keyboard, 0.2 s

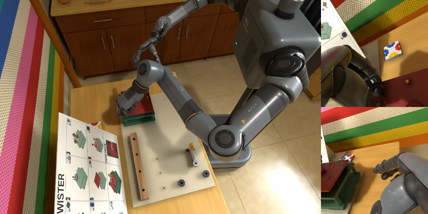R -50 712 728, 13 60 -79, -99 3 -14, 96, tips 17 -13 122, 29 106 123, 6 107 125, -18 107 121. L -123 710 449, 0 100 -1, 84 0 54, 19, tips 17 -28 123, 25 -64 125, 6 -63 124, -13 -41 57. Base. Camera 827, 2 84 55, 100 -2 0

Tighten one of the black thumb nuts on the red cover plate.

L> e15 x15 thumb 0 -2 0 index 0 1 0 middle 0 1 0
